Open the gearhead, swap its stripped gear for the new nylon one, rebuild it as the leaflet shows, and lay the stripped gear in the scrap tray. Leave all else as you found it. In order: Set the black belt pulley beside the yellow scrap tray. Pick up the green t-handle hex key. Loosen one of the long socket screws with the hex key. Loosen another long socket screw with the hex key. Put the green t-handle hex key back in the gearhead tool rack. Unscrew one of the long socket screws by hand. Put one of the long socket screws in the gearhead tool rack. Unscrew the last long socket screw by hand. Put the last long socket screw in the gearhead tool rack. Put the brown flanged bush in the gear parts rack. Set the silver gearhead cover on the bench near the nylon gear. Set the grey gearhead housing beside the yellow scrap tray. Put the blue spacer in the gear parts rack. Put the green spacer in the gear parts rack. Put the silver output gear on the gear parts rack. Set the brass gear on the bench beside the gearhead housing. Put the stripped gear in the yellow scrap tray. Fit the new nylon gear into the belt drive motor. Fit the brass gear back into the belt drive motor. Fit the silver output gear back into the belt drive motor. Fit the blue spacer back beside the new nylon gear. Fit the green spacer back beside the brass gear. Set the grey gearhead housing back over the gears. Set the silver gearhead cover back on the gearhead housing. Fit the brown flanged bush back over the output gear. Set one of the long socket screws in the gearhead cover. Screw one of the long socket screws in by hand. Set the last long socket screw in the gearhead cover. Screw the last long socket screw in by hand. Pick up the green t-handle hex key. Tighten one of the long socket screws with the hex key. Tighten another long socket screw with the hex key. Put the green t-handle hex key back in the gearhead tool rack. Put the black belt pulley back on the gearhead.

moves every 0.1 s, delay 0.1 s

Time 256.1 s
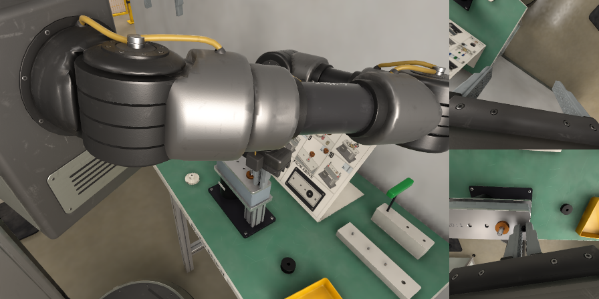C543 R523644370499600500575501433009e569563335 L458579481500600500417500556110e399505466

R500500500500483500500
R500500500500483500500
R500500500500483500500
R500500500500483500500
R500500500500483500500
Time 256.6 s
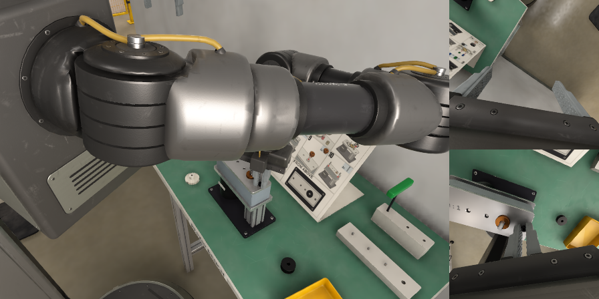C543 R523644370499600500590501457009e569564334 L458579481500600500417500556110e399505466

R500500500500483500500
R500500500500484500500
R500500500500486500500
R500500500500491500500
hold
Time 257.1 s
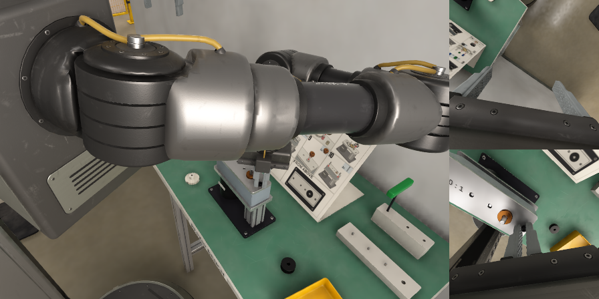C543 R523644370499600500599501484009e569563335 L458579481500600500417500556110e399505466

hold
hold
R500500500501489500500
R500500500501474500500
R500500500500463500500
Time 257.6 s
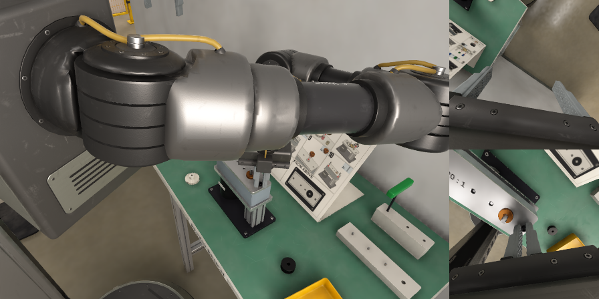C543 R523644370499600500600501492009e569563334 L458579481500600500417500556110e399505466

R500500500500460500500
R500500500500460500500
R500500501501460500500
R500500501500460500500
R500500501500460500500
